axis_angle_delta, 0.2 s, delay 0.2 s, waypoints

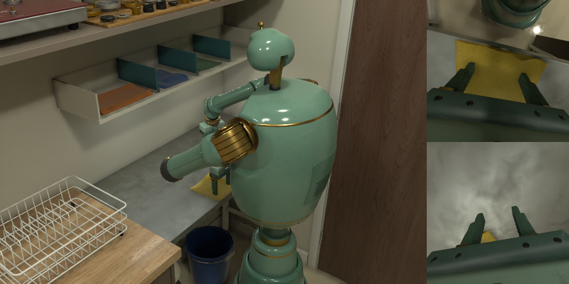R 468 -196 961, 10 -3 -99, -34 -94 0, 52. L 294 -47 876, 0 -1 -100, -1 100 -1, 85. Base. Camera -612 1167 1919, 54 -69 -48, -79 -61 -1

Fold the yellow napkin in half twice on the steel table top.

right position: 0.1 0.1 0.0; rotation: 0.11 0.46 0.88 0.9
left position: -1.8 0.0 -0.2; rotation: 0.51 -0.81 0.29 0.3
base: 0.0 0.0 0.0
